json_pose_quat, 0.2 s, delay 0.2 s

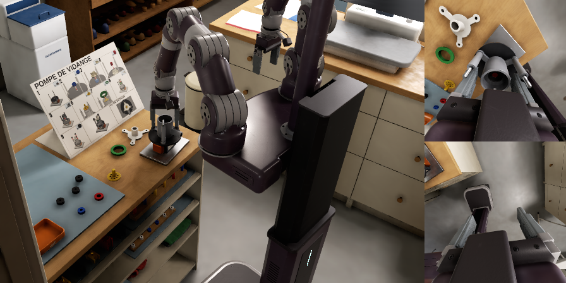R 278 -307 310, 0 0 -100, 0 -100 0, 94. L 454 31 126, 0 0 -100, -69 -73 0, 75. Base. Camera -576 998 1159, 50 -61 -62, -74 -67 6
{"right": {"position": [0.278, -0.307, 0.310], "rotation": [0.001, -1.000, 0.000, 0.001], "gripper": 0.094}, "left": {"position": [0.454, 0.031, 0.126], "rotation": [0.001, -0.929, 0.370, 0.000], "gripper": 0.075}, "base": [0.000, 0.000, 0.000]}

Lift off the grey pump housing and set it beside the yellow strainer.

{"right": {"rotation": [0.000, -1.000, 0.000, 0.000]}, "left": {"rotation": [0.002, -0.929, 0.370, 0.001], "gripper": 0.046}}
